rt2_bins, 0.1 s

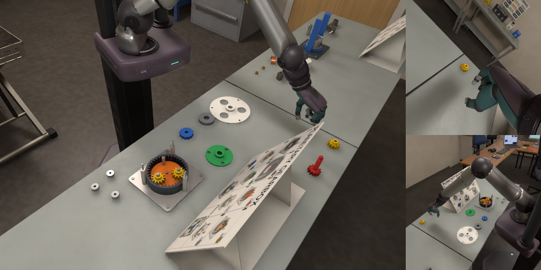R 556 370 879, -1 0 -100, 87 50 -1, 23, tips 15 20 124, 15 73 125, 7 43 74, -10 40 66, -21 40 59. Base. Camera 941 -363 1518, -56 43 -71, 56 83 7

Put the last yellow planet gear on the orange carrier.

0 141 140 124 128 128 128 193 128 128 128 128 128 128 128 128 128 128 128 128 128 128 128 128 128 128
